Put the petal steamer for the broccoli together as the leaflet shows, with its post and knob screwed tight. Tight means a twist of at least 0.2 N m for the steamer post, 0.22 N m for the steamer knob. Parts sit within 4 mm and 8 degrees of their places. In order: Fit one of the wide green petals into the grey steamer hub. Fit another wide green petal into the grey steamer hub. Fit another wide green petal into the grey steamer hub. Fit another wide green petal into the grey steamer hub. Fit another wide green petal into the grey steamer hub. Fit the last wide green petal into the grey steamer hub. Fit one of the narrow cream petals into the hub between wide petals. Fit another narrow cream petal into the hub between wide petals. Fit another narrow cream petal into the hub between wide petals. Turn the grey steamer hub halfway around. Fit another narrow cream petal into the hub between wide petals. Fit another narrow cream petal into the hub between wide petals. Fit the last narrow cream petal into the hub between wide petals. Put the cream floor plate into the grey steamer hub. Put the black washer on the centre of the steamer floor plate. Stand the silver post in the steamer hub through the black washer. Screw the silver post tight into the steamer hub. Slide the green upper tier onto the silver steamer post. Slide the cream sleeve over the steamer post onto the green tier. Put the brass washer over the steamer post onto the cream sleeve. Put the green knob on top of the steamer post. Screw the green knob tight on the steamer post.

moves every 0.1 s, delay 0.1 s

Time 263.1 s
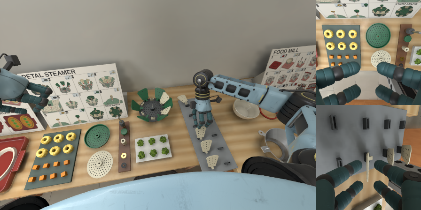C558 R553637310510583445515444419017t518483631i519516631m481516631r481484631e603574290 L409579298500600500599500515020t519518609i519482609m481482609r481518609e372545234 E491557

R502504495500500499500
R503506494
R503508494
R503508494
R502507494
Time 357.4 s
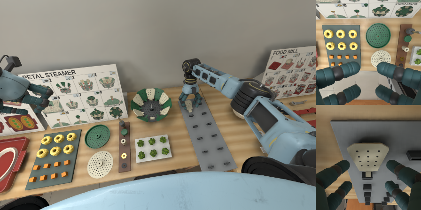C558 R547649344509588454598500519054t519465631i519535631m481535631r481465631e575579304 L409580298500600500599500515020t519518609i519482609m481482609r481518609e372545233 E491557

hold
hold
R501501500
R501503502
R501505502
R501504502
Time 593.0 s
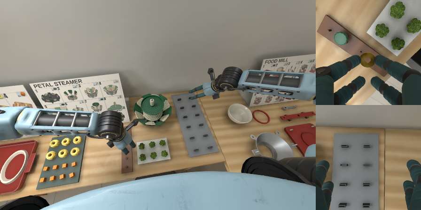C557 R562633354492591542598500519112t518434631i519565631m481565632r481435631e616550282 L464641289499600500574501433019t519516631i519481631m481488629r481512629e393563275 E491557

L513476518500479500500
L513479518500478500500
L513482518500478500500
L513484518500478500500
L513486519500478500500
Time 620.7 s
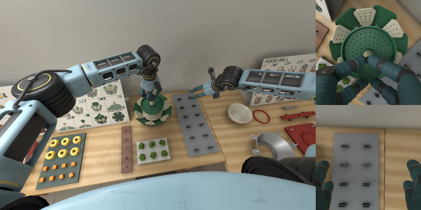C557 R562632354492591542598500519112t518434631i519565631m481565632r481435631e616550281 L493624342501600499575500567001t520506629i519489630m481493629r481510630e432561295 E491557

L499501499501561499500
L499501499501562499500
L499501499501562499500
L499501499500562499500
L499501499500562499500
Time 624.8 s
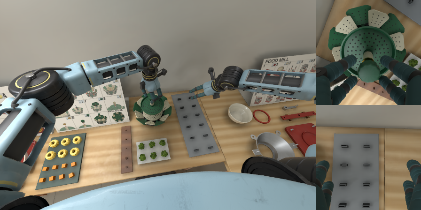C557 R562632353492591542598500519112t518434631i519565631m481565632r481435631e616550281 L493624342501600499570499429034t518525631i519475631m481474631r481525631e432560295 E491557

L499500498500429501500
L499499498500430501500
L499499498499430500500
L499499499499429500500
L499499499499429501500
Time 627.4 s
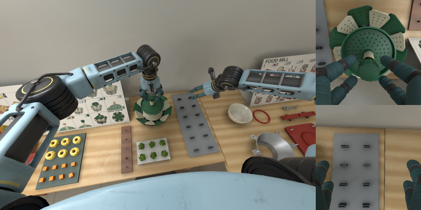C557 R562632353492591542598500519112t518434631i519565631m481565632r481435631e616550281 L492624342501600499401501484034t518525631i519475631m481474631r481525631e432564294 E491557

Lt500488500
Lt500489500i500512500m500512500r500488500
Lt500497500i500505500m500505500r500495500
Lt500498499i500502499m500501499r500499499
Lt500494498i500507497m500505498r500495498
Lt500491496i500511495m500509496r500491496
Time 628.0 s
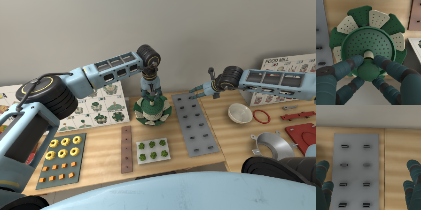C557 R562632353492591542598500519112t518434631i519565631m481565632r481435631e616550281 L492624342501600499401501484014t518515632i519485631m481486631r481513631e432564294 E491557

Lt500493497i500509496m500507497r500493497
Lt500493497i500510496m500506497
L499499498
Lm500505498
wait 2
L499499498500503500500
L499500498500512500500
L499500498500524499500
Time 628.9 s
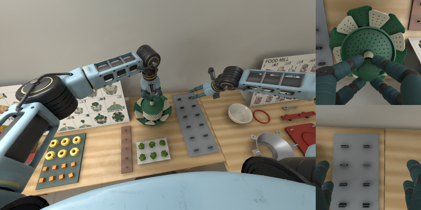C557 R562632353492591542598500519112t518434631i519565631m481565632r481435631e616550281 L492624342501600499401501485011t519513631i519486631m481489629r481510629e432564294 E491557

L499501498501539499500
L499501499501550499500
L499502499501558499500t500493498i500511496m500506498r500494498
L499501499501561500500t500493497i500513495m500508497r500493497
L499501498501562500500t500492497m500510496r500490496
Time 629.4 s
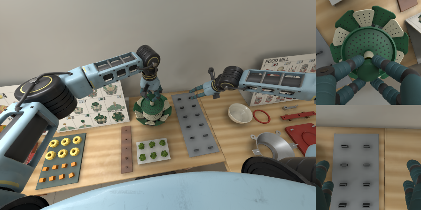C557 R562632353492591542598500519112t518434631i519565631m481565632r481435631e616550281 L493624342502600499407502536010t519512630i519486630m481489629r481510629e432563294 E491557

L499501498501562500500
L498501499501562499500t499492497i500513495
L498501499501562499500
L498501499501562499500
L498501499501562499500
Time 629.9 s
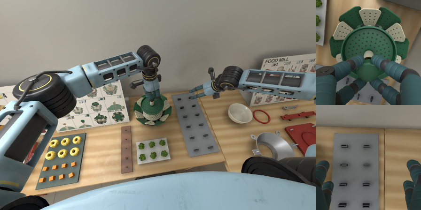C557 R562632353492591542598500519112t518434631i519565631m481565632r481435631e616550281 L493624342501600499477502597008t519511630i519487630m481490629r481510629e432562295 E491557

L498501499501562499500
L498501499501562499500
L498501499501562499500
L498501499501562500500
L498501499501562499500
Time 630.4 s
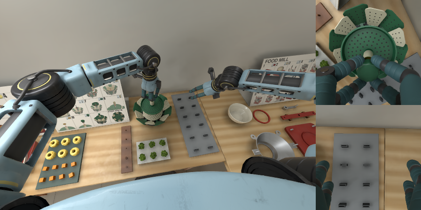C557 R562632354492591542598500519112t518434631i519565631m481565632r481435631e616550281 L493624342501600499560500580008t519511630i519487630m481490629r481510629e432561295 E491557

L498501499501562499500
L498502500501562499500
L498501500501562499500
L498501500501562499500
L499501500501562499500
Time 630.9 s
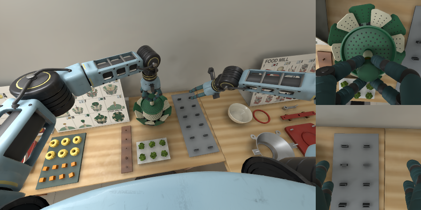C557 R562632354492591542598500519112t518434631i519565631m481565632r481435631e616550282 L493624342501600499599499515008t519511630i519487630m481490629r481510629e432560295 E491557

L499501500500562499500
L499501499500562499500
L499501499501562499500
L499501499501562499500
L499501499501562499500
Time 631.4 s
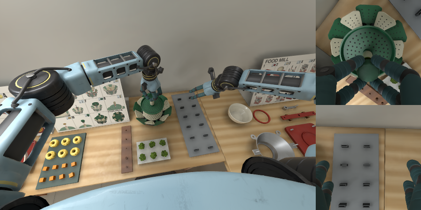C557 R562632354492591542598500519112t518434631i519565631m481565632r481435631e616550281 L493624342501600499569499427008t519511630i519487630m481490629r481510629e432559295 E491557

L500501499501562499500
L500501499500562499500
L500501499500562499500
L500501499500563500500
L500501498501560499500
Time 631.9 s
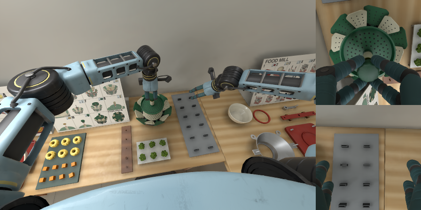C557 R562632354492591542598500519112t518434631i519565631m481565632r481435631e617550281 L493624342501600499488499401008t519511630i519487630m481490629r481510629e433559295 E491557

L500501498501551499500
L500501498500538499500
L499501498500523500500
hold
hold
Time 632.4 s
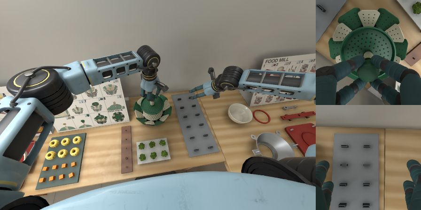C557 R562632353492591542598500519112t518434631i519565631m481565632r481435631e616550281 L493624342501600499436500423008t519511630i519487630m481490629r481510629e432558295 E491557

hold
hold
L499499499500500500500t499493497i500512495m500508496r500492496
Lt499499499i500505498m500501499r500499499
Lt499509500i500494500m500491501r500509501
Lt499513501i500488501m500485502r500515502
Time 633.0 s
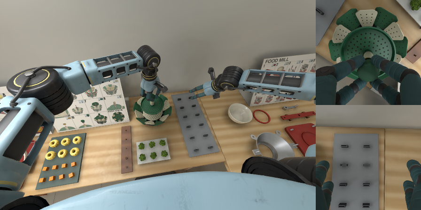C557 R562632353492591542598500519112t518434631i519565631m481565632r481435631e616550281 L492624342501600499433500426009t519512630i519487630m481490629r481510629e432558295 E491557

Lt499513501i500487501m500484502r500516502
hold
L499500498t500503500i500496500m500495500r500505500
Lm500499500r500501500
L499500498500496500500
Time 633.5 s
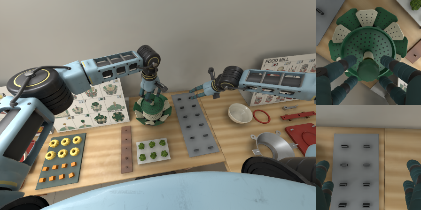C557 R562632353492591542598500519112t518434631i519565631m481565632r481435631e616550281 L492624342501600499433500425035t518526631i519475631m481474631r481526631e432558295 E491557

L499500498500486500500
L499500498500472500500
L499500498500455500500
L499500498499442500500
L499500498499433500500
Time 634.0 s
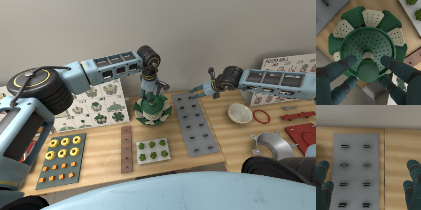C557 R562632353492591542598500519112t518434631i519565631m481565632r481435631e616550281 L492625342501600499454500411034t518525631i519475631m481475631r481526631e432559295 E491557

L499500498499430501500
L499499499499428501500
L499499499500428501500
L499499499500428501500
L499499498500428501500
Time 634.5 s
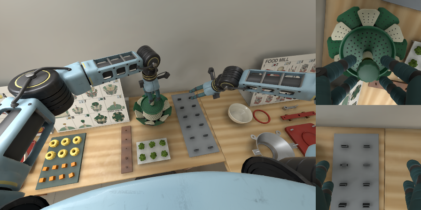C557 R562632353492591542598500519112t518434631i519565631m481565632r481435631e616550281 L493625342501600499548498412035t518525631i519475631m481475631r481525631e432559295 E491557

L499499498499428501500
L499499498499428501500
L500499499499429501500
L500499499500429501500
L500499499500428501500
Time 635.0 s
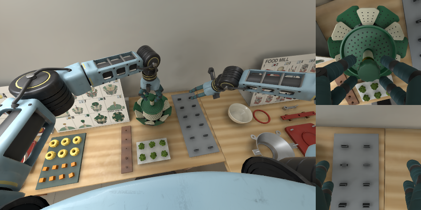C557 R562632353492591542598500519112t518434631i519565631m481565632r481435631e616550281 L493624342501600498600499494035t518525631i519475631m481475631r481525631e432560295 E491557

L499499498500428501500
L499500498499428501500
L499500499499428501500
L499499499499428501500
L499499499500428501500
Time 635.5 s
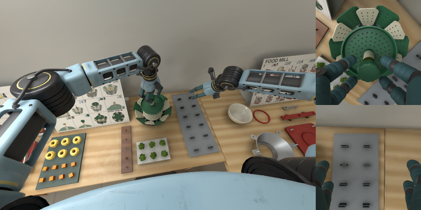C557 R562632353492591542598500519112t518434631i519565631m481565632r481435631e616550281 L493624342501600498549501587035t518525631i519475631m481475631r481525631e432561295 E491557

L499499498500429501500
L499500498499429501500
L499500498499428500500
L499500499499428500500
L499499499499428501500
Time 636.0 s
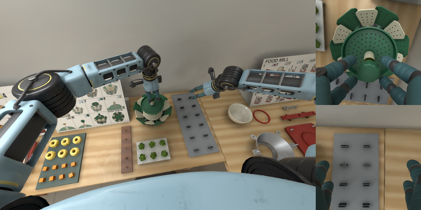C557 R562632353492591542598500519112t518434631i519565631m481565632r481435631e616550281 L493624342501600499462502592035t518525631i519475631m481475631r481525631e432562295 E491557

L499499499499428501500
L499499499499428501500
L499500499500432501500
L499500498500442501500
L499500498500456500500
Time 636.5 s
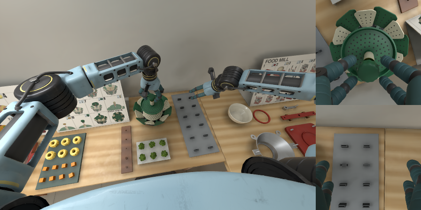C557 R562632353492591542598500519112t518434631i519565631m481565632r481435631e616550281 L493624342501600499401501517035t518525631i519475631m481475631r481525631e432563294 E491557

L499500498500473500500
hold
hold
hold
hold
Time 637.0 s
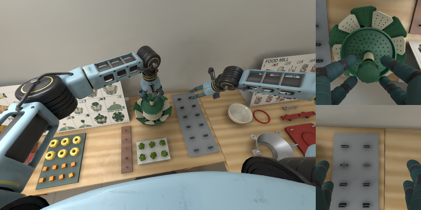C557 R562632353492591542598500519112t518434631i519565631m481565632r481435631e616550281 L493625342501600499403501477035t518525631i519475631m481475631r481525631e432563294 E491557

L499497499t500498500i500502500m500502500r500498500
L499496499i500504500m500503500r500497500
Lt500495499i500509498m500508498r500491498
Lt500491500i500510500m500509500r500491500
Lt500489500i500511500m500511500r500489500
Lt500495501i500503501m500504501r500496501
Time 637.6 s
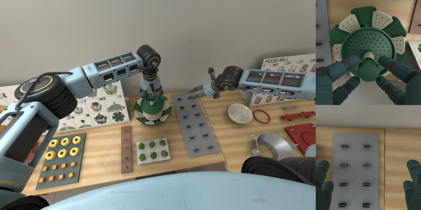C557 R562632353492591542598500519112t518434631i519565631m481565632r481435631e616550281 L493624342501600499403501477023t518521630i519481630m481481630r481519630e432563294 E491557

Lt500497499i500506499m500505499r500494499
Lt500494497i500511496m500510496r500489496
Lt500492496i500514494m500513494r500486494
Lm500512495
Lt500494498i500513495m500511496r500487495
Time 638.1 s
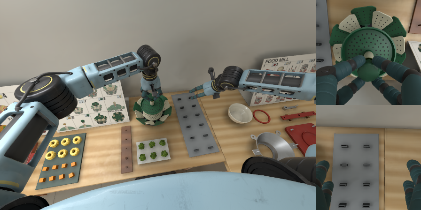C557 R562632353492591542598500519112t518434631i519565631m481565632r481435631e616550281 L493624342501600499403501477008t518512629i519488630m481488629r481512630e432563294 E491557

Li500512495r500488495
hold
Lt500494498m500511496
Li500512495
hold
L498499498500505500500
L498500498500514500500
L499501498500527499500
L499501498500541499500
L499502498500551499500
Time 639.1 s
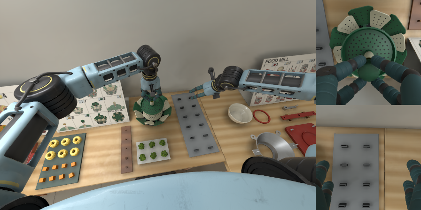C557 R562632353492591542598500519112t518434631i519565631m481565632r481435631e616550281 L492624342501600499401501489006t519511629i519489630m481490629r481512630e432563294 E491557

L499502499501557499500
L499501499501559499500
L499501499501560499500
L499501499501560500500
L499501499501560500500
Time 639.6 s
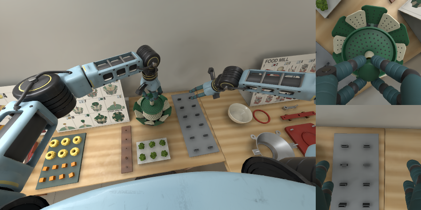C557 R562632354492591542598500519112t518434631i519565631m481565632r481435631e616550281 L493624342502600499421502561005t519511629i519489630m481490629r481512630e432562295 E491557

L499501499501560499500
L499501499501560499500
L499501499501559499500
L499501499501559499500
L499500499501559499500
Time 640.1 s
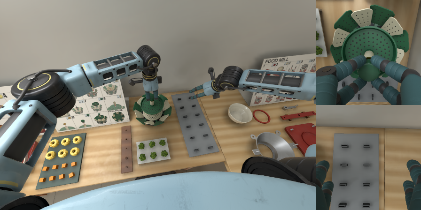C557 R562632354492591542598500519112t518434631i519565631m481565632r481435631e616550281 L493624342501600499493501600005t519511629i519489630m481490629r481512630e432561295 E491557

L499501499501560499500
L499501499501560499500
L500501499501560499500
L500501499501560499500
L500501499501560499500
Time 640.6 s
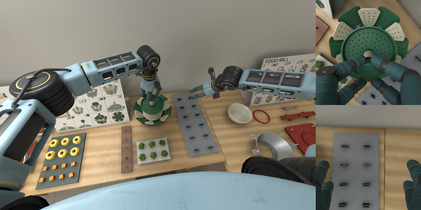C557 R562632354492591542598500519112t518434631i519565631m481565632r481435631e616550281 L492624342501600499569500572005t519511629i519489630m481490629r481512630e432560295 E491557

L500500499500560499500
L500500499500559499500
L500501499500559499500
L500501499501559499500
L500501499501560499500
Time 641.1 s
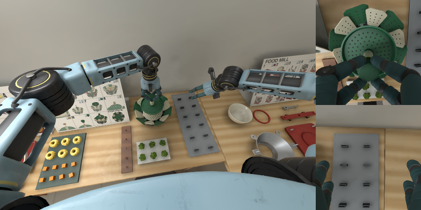C557 R562632354492591542598500519112t518434631i519565631m481565632r481435631e616550281 L493624342501600498600499497005t519511629i519489630m481490629r481512630e433559295 E491557

L500501499501560499500
L500500499500560499500
L500501498500560499500
L500501498500559499500
L500501498500559499500
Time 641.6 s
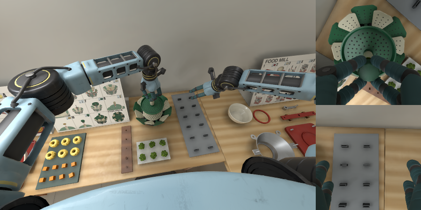C557 R562632354492591542598500519112t518434631i519565631m481565632r481435631e617550281 L493624342500600499564499423005t519511629i519489630m481490629r481512630e433559295 E491557

L500500498500559499500
L500501498500560499500
L500501498501560499500
L500501498501560499500
L499500498500555499500
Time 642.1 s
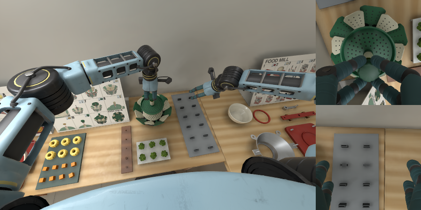C557 R562632353492591542598500519112t518434631i519565631m481565632r481435631e616550281 L493624342501600499486499401005t519511629i519489630m481490629r481512630e433558295 E491557

L499500498500546499500
L499501498500532499500
L499501498500518500500
hold
hold
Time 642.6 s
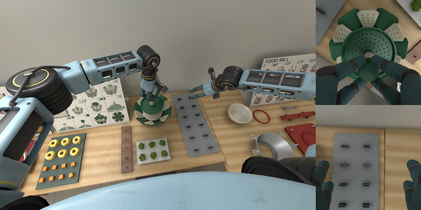C557 R562632353492591542598500519112t518434631i519565631m481565632r481435631e616550281 L492624342501600499433500426005t519511629i519489630m481490629r481511630e432558295 E491557

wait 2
L499499499500500500500t499496499i500510496m500508497r500490496
Lt499503501i500500499m500499500r500499499
Lt499511502i500490501m500488501r500510501
Lt499514501i500486501m500485501r500513501
Lt499514501i500485501m500484501r500514501
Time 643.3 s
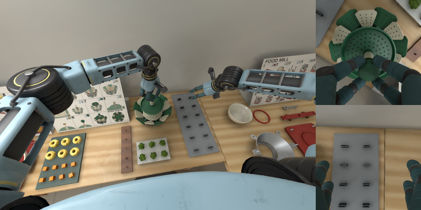C557 R562632353492591542598500519112t518434631i519565631m481565632r481435631e616550281 L492624342501600499431500427015t519516630i519485630m481486630r481515630e433558295 E491557

L499500498t500507501i500491501m500491501r500509501
Lt500502500i500497500m500497500r500503500
hold
L499500499500494500500t500499500
L499500499500483500500
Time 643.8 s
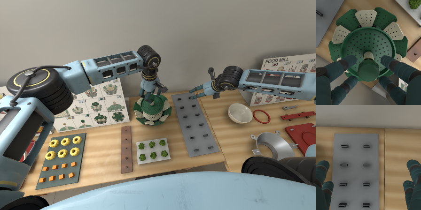C557 R562632353492591542598500519112t518434631i519565631m481565632r481435631e616550281 L492624342501600499431500427035t518526631i519475631m481475631r481525631e433558295 E491557

L499500498500466500500
L499500498500450500500
L499500498500437500500
L499499499499431500500
L499499499499429501500
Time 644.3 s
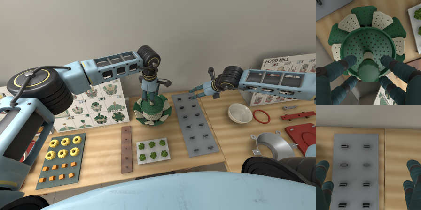C557 R562632353492591542598500519112t518434631i519565631m481565632r481435631e616550281 L493625342501600499493499400034t518525631i519475631m481475631r481525631e432559295 E491557

L499499498499428501500
L499499498500428501500
L499499498500428501500
L499499498500428501500
L499499498499428501500
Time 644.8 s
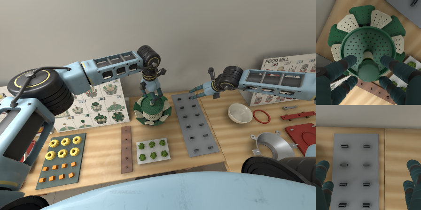C557 R562632353492591542598500519112t518434631i519565631m481565632r481435631e616550281 L493624342501600499575499433034t518525631i519475631m481475631r481525631e432559295 E491557

L499499498499428501500
L499499499500428501500
L499500499500428501500
L499499499500428501500
L499499499499428500500
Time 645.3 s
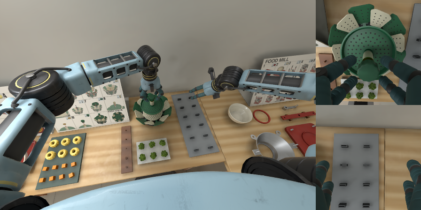C557 R562632353492591542598500519112t518434631i519565631m481565632r481435631e616550281 L493624342501600499593500538034t518525631i519475631m481475631r481525631e432560295 E491557

L500499499499428500500
L500499499499428501500
L499499499499428501500
L499499498499427501500
L499499498500427501500
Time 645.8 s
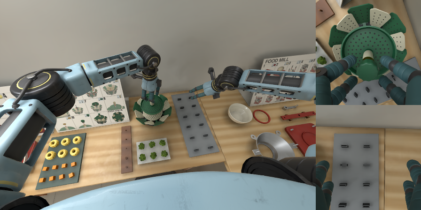C557 R562632353492591542598500519112t518434631i519565631m481565632r481435631e616550281 L493624342501600498526501596034t518525631i519475631m481475631r481525631e432560295 E491557

L499499498499428501500
L499498499499428501500
L499499498499428501500
L499499498499428501500
L499499498499428501500
